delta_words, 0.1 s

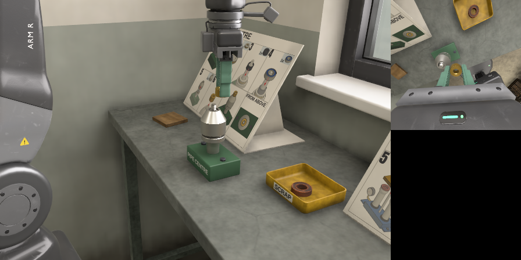R 57 217 728, 0 100 -1, 12 -1 -99, 28. Base. Camera 425, 0 39 92, 100 0 0

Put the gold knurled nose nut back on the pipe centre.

R left 7 down 1 away 23 ccw 9 close 28 B500500500
